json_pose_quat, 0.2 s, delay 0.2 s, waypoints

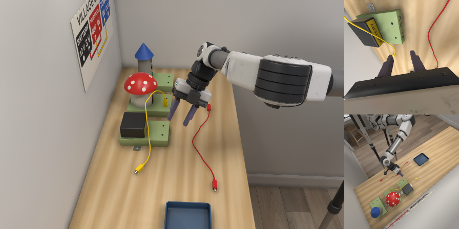R 764 -44 108, 37 34 -87, -89 -16 -44, 46. Base. Camera 654 736 763, 13 -77 -63, -99 -16 0
{"arm": {"position": [0.764, -0.044, 0.108], "rotation": [0.255, -0.759, 0.598, -0.043], "gripper": 0.046}, "base": [0.000, 0.000, 0.000]}

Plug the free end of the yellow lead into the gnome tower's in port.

{"arm": {"position": [0.772, -0.023, 0.103], "rotation": [0.274, -0.707, 0.652, -0.001]}, "base": [0.000, 0.001, 0.000]}
